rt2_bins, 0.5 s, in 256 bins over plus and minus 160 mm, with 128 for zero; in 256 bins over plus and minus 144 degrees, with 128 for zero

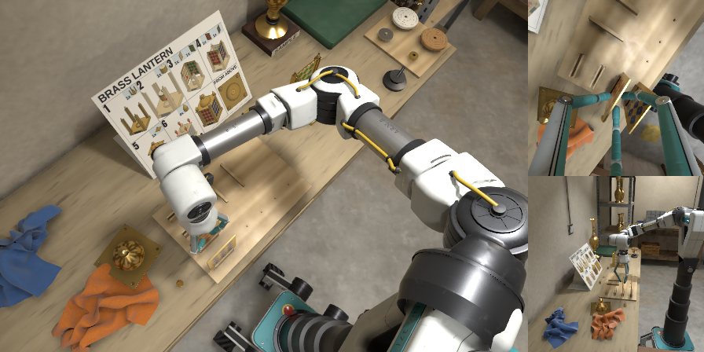R 419 -16 906, -4 0 -100, -99 11 3, 23, tips 0 -18 200, 16 9 199, -15 9 199. Base. Camera 243 101 1808, 16 -34 -93, -80 -60 9

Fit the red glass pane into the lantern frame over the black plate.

0 128 128 128 128 128 128 239 128 135 128 123 126 128 131 126 128 128 128 128
